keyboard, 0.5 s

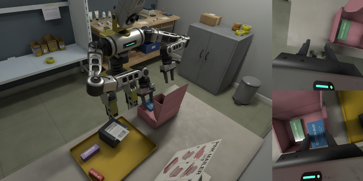R 108 719 771, 24 93 -30, -77 -1 -63, 48. L 265 682 985, 24 93 -29, -77 0 -64, 50. Base. Camera 1684, 3 62 78, 100 -4 0

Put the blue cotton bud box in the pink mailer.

R> d27 f2 w13 x8
